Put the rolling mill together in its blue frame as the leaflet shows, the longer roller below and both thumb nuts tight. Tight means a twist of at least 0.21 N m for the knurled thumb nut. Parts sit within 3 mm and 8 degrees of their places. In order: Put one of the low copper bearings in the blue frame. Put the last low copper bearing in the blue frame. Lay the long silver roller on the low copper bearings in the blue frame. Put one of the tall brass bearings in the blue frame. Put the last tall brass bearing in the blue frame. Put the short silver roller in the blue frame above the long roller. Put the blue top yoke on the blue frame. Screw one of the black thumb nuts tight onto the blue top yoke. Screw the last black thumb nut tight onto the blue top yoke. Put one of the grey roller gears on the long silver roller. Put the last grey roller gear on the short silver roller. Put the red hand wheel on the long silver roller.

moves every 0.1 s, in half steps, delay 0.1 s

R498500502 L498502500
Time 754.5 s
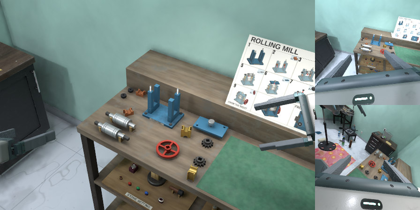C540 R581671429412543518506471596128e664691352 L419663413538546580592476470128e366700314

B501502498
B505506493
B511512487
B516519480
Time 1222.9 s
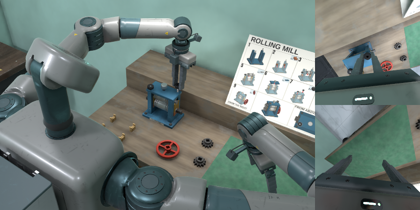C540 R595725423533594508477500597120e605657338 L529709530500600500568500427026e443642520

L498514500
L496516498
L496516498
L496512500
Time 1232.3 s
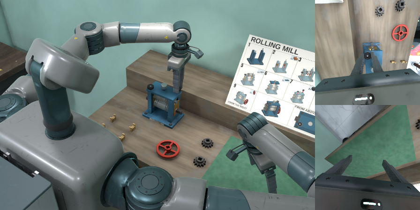C540 R595725423533594508477500597120e605657338 L529713530500600500445500417026e443647521

L500498502500644500500
L500498502500644500500
L498498502500646498500
L498498502500646498500
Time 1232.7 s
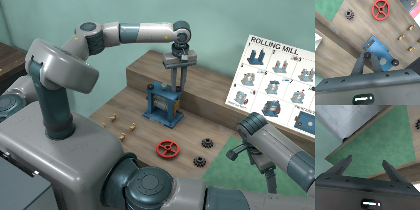C540 R595725423533594508477500597120e605657339 L529713530500600500401500484026e443648521

L498498502500646498500
L498498502500646498500
L498498502500646498500
L498498502500638498500
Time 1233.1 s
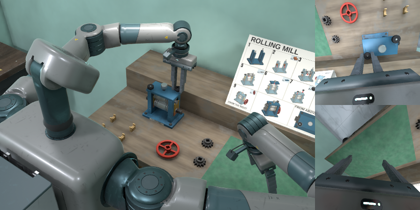C540 R595725423533594508477500597120e605657338 L529713530500600499421500562026e443649521

L498498502500600498500
hold
hold
hold
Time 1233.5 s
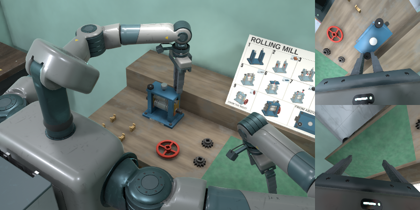C540 R595725423533594508477500597120e605657338 L529713530500600499469500595026e444650521

hold
hold
L498498502500502500514
L498498502500502500511
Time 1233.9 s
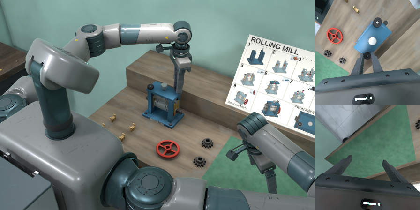C540 R595725423533594508477500597120e605657338 L529713530500600499474500597026e444650521

hold
L496498498500500498500
L496498498500474498500
L494498498500432498500
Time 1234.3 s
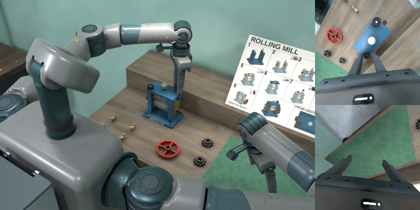C540 R595725424533594508477500597120e605657338 L529713531499600499475500597037e444650521

L496500498500390500500
L496500498500368500500
L498498498500360500500
L498498498500358500500e510496494
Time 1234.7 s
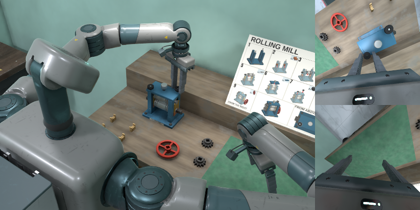C540 R595725424533594508477500597120e605657338 L529713531500600499439500579037e443650521

L496498498500356500500
L496500498500356500500
L496500498500356500500
L498500498500356500500
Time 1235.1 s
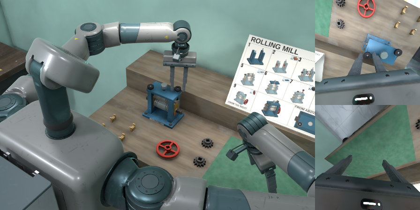C540 R595725423533594508477500597120e605657338 L529713531500600500400500510037e443648521

L498500500500356498500
L498500500500356498500
L496500500500356500500
L496500498500356500500
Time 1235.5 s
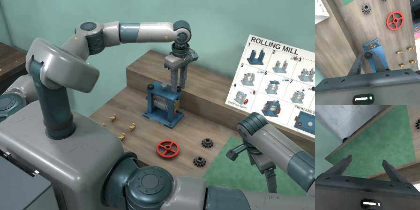C540 R595725423533594508477500597120e605657338 L529713531500600500425500434037e443647521

L496498498500356500500
L496498498500356500500e514492493
L496498498500356500500
L496498498502356500500
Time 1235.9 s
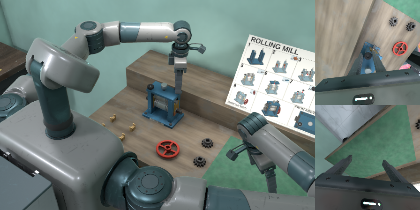C540 R595725423533594508477500597120e605657338 L529713531500600500498500400037e443646521

L496498498502356500500
L496500500500356500500
L496500500500356498500
L496500500500356498500
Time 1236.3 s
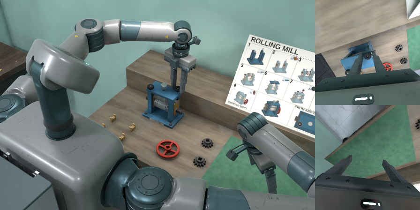C540 R595725423533594508477500597120e605657338 L529713530499600500579501439037e443644520

L496498500500356500500
L496498498500356500500
L498498498500356500500
L498500498500356500500
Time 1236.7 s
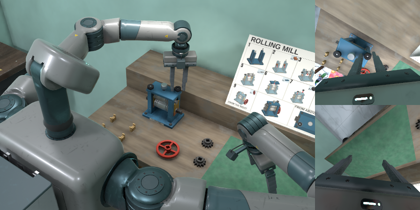C540 R595725423533594508477500597120e605657338 L529713531500600500599500516037e443643520

L498500498500356500500
L496500498500356500500
L496500500500380500500
L496498500500424500500
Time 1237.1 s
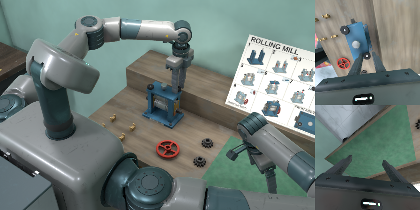C540 R595725423533594508477500597120e605657338 L529713530500600500555500584037e444641519

hold
hold
L496500498
hold
